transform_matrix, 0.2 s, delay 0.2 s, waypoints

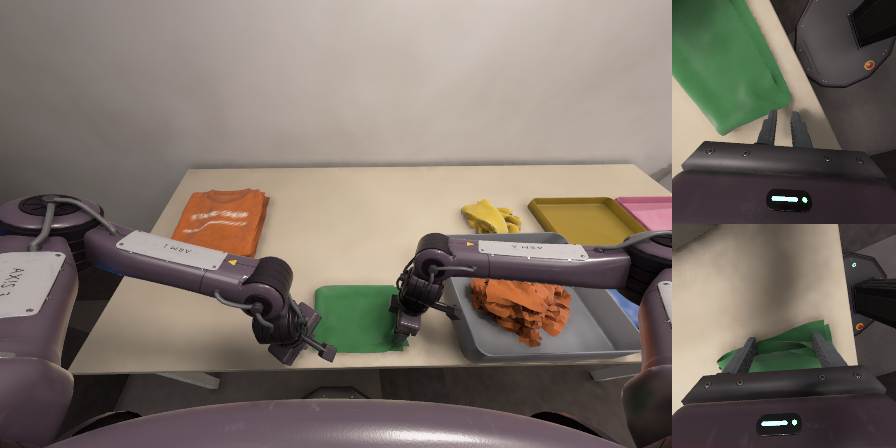R 343 -174 18, -3 0 -100, -96 27 3, 80. L 288 70 61, 11 -13 -98, -82 55 -17, 20. Base. Head 0 50. Camera 132 0 683, 64 0 -77, 0 -100 0
right matrix: -0.272 -0.962 -0.030 0.343 -0.962 0.272 0.004 -0.174 0.004 0.030 -1.000 0.018; gripper: 0.080
left matrix: -0.566 -0.817 0.110 0.288 -0.823 0.552 -0.134 0.070 0.049 -0.166 -0.985 0.061; gripper: 0.020
base: 0.000 0.000 0.000
head: 0.001 0.874

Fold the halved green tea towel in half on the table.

right matrix: -0.272 -0.962 -0.030 0.343 -0.962 0.272 0.005 -0.174 0.003 0.030 -1.000 0.008; gripper: 0.077
left matrix: -0.560 -0.822 0.104 0.288 -0.827 0.547 -0.132 0.070 0.052 -0.160 -0.986 0.061
head: -0.007 0.873
